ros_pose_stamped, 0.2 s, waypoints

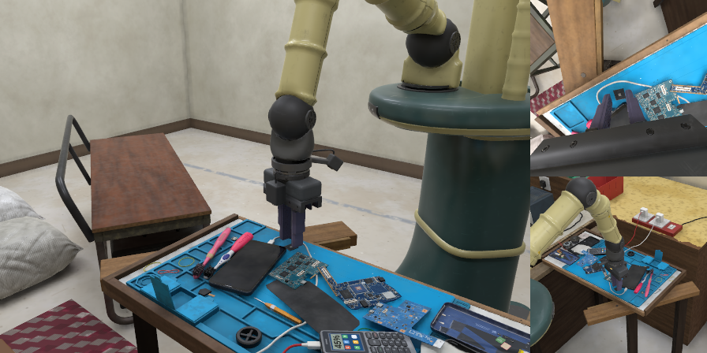R 438 318 27, -1 0 -100, -48 88 1, 25. Camera 554 1034 419, -9 -93 -35, -100 10 -1
pose: {position: {x: 0.4382, y: 0.3178, z: 0.0275}, orientation: {x: 0.249, y: -0.969, z: -0.003, w: 0.003}}
gripper: {position: 0.0250}

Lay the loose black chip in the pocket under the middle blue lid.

pose: {position: {x: 0.4382, y: 0.3179, z: 0.0226}, orientation: {x: 0.249, y: -0.969, z: -0.003, w: 0.002}}
